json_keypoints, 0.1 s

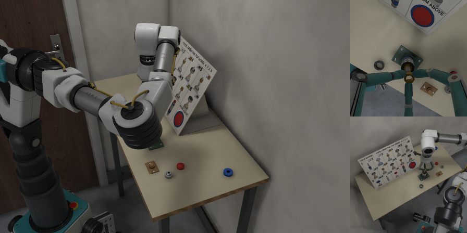R 267 -415 143, -2 -2 -100, -53 -85 3, 15, tips 0 -12 199, 12 8 199, -13 8 199. Base. Camera -523 -985 875, 68 40 -61, 51 -86 0
{"arm": {"points": [270.0, -412.4, 263.4, 276.4, -400.4, 142.9, 257.7, -430.0, 144.1], "thumb": [0.0, -12.1, 198.9], "index": [11.7, 7.8, 198.9], "middle": [-13.5, 7.8, 198.8]}, "base": [0.0, 0.0, 0.000]}

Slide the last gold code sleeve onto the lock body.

{"arm": {"points": [271.6, -411.3, 259.0, 273.6, -405.3, 138.8, 263.8, -423.1, 139.4], "thumb": [0.0, -3.7, 196.4], "index": [-5.2, 0.7, 192.9], "middle": [3.5, 0.1, 192.8]}, "base": [0.2, 0.0, 0.000]}
